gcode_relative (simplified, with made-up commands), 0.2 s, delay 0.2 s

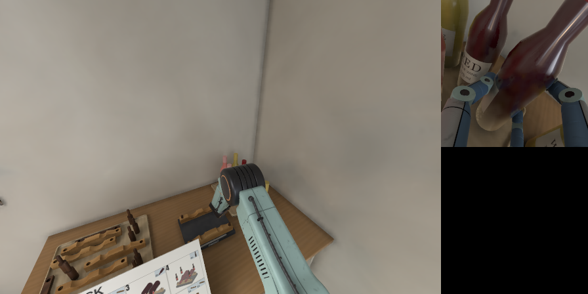R 624 -296 112, 37 -90 -23, -92 -38 0, 68, tips 0 -38 154, 31 26 152, -38 29 153. Base. Camera 51 168 743, 80 -41 -44, -45 -89 0

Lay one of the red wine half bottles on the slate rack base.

G91 G1 X-2.5 Y24.6 Z11.0 A9.6 B-3.3 C-0.6 S53.1
